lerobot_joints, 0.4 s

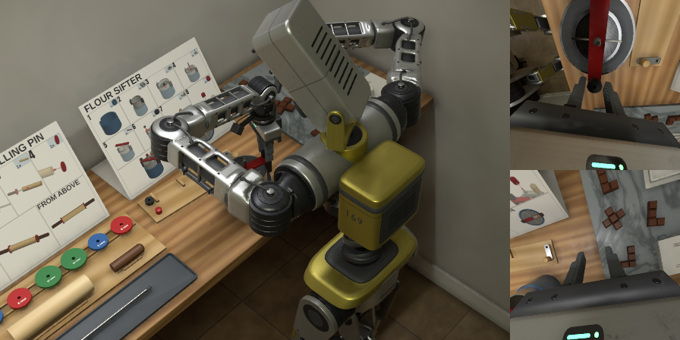R joints 85 60 -80 116 -107 86 59, 465 -251 190, 34 -3 -94, -7 -100 0, 36. L joints 95 7 -97 102 -86 83 164, 341 -49 148, 0 0 -100, 94 -35 0, 32. Torso joints 473. Base. Camera -673 900 1475, 53 -47 -71, -71 -71 -6
{"right_j1.pos": 84.8, "right_j2.pos": 60.0, "right_j3.pos": -79.7, "right_j4.pos": 115.7, "right_j5.pos": -107.1, "right_j6.pos": 86.2, "right_j7.pos": 59.4, "right_grip.pos": 33, "left_j1.pos": 95.5, "left_j2.pos": 6.7, "left_j3.pos": -97.1, "left_j4.pos": 102.3, "left_j5.pos": -85.8, "left_j6.pos": 82.6, "left_j7.pos": 164.5, "left_grip.pos": 29, "t1.pos": 473.0, "forward.pos": 0.0, "left.pos": 0.0, "turn_left.pos": 0.0}

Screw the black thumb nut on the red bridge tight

{"right_j1.pos": 84.8, "right_j2.pos": 60.0, "right_j3.pos": -79.7, "right_j4.pos": 115.7, "right_j5.pos": -107.1, "right_j6.pos": 86.2, "right_j7.pos": 59.4, "right_grip.pos": 33, "left_j1.pos": 95.4, "left_j2.pos": 6.7, "left_j3.pos": -97.0, "left_j4.pos": 102.3, "left_j5.pos": -85.9, "left_j6.pos": 82.7, "left_j7.pos": 161.6, "left_grip.pos": 13, "t1.pos": 473.0, "forward.pos": 0.0, "left.pos": 0.0, "turn_left.pos": 0.0}
